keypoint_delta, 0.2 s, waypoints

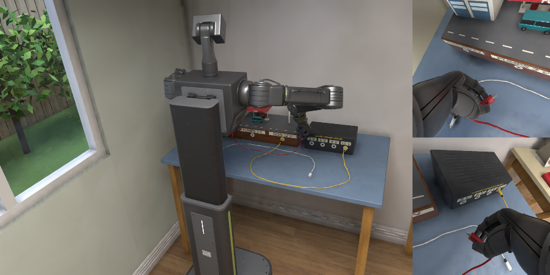R 412 873 1596, -36 93 11, 93 36 -3, 8, tips 13 29 104, 20 50 105, 5 50 106, -8 36 47, -18 35 42. L 93 874 1772, 37 82 -43, 43 -56 -70, 8, tips 12 -30 104, 19 -50 105, 4 -50 105, -8 -36 47, -18 -35 43. Base. Camera 1806, -5 46 89, 99 11 0

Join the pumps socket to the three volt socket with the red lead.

R532549475513500534495495523t502520492i498489496m500488495r500500500l500500500 L507553477543491537543485517t501479491i499510497m500512494r500501500l501501501 B500500500
